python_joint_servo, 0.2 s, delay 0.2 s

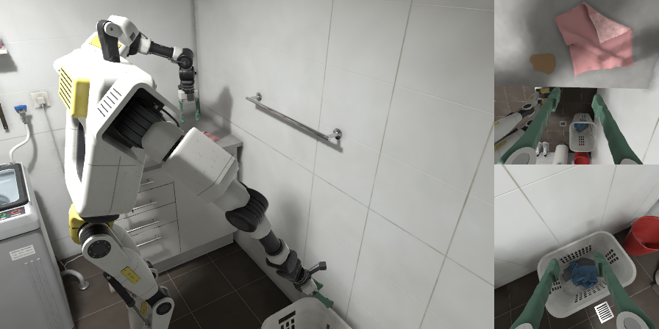R joints 59 32 -120 38 6 -17 -52, 589 -527 644, 62 -18 -77, -29 -96 0, 74. L joints 125 53 -129 86 -68 14 22, 533 517 1047, -1 0 -100, 99 -15 -1, 68. Torso joints 554. Camera -217 -1198 1776, 48 73 -48, 84 -54 1
right.servo_j([1.034, 0.556, -2.093, 0.667, 0.113, -0.300, -0.904])
right.gripper.move(0.074)
left.servo_j([2.183, 0.930, -2.253, 1.495, -1.190, 0.237, 0.392])
left.gripper.move(0.068)
torso.move(0.554)

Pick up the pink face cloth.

right.servo_j([1.032, 0.555, -2.094, 0.665, 0.114, -0.299, -0.903])
left.servo_j([1.965, 0.923, -2.163, 1.254, -1.121, 0.219, -0.112])
